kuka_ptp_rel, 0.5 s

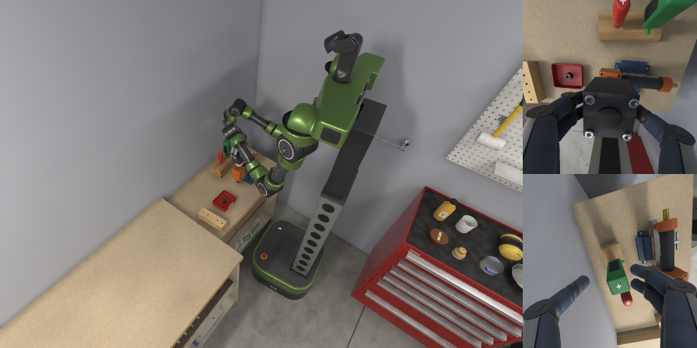R joints -9 17 94 -17 -75 -156, 625 -164 1014, 0 0 -100, -96 28 0, 57, tips 0 -38 145, 12 36 146, -12 37 147. L joints -23 10 104 39 -99 118, 472 -17 1015, 0 0 -100, -12 -99 0, 52, tips 0 35 145, 12 -35 147, -12 -35 146. Torso joints 751. Base. Camera -116 1002 2218, 25 -60 -76, -88 -47 8

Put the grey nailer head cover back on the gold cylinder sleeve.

R: GRIP(58.0)
L: PTP_REL {A1 0.49, A2 -1.20, A3 -1.80, A4 0.36, A5 2.08, A6 -2.66}
L: GRIP(37.6)
